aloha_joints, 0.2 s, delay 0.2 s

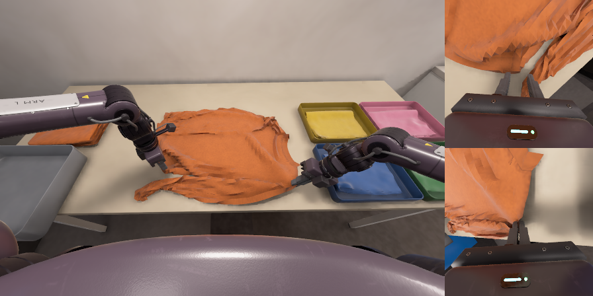R joints 102 85 -124 118 -55 14 -44, 358 -283 45, 0 47 -88, -25 -86 -45, 2. L joints 105 54 -119 114 -69 2 88, 429 222 80, 1 -3 -100, -87 -50 1, 36. Torso joints 707. Base. Head 0 55. Camera 125 -15 611, 57 1 -82, 0 -100 -1
[1.835, 0.942, -2.074, 1.982, -1.205, 0.039, 1.532, 0.33, 1.778, 1.481, -2.173, 2.052, -0.963, 0.246, -0.768, 0.02, 0.707, 0.000, 0.000, 0.000, 0.000, 0.961]

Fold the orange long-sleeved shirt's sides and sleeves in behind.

[1.805, 0.938, -2.077, 1.970, -1.187, 0.015, 1.576, 0.35, 1.778, 1.481, -2.173, 2.052, -0.963, 0.247, -0.769, 0.00, 0.707, 0.000, 0.000, 0.000, 0.000, 0.961]
